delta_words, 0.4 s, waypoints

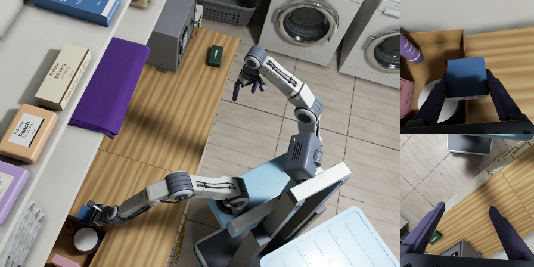R 299 1464 981, 0 100 0, -88 0 -48, 80. L -339 1820 571, -64 73 24, 34 0 94, 60. Camera 2822, 7 88 47, 100 -8 0

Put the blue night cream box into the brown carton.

R right 0 tipaway 0 L left 125 down 10 near 33 tipnear 1 ccw 19 tipleft 1 close 10
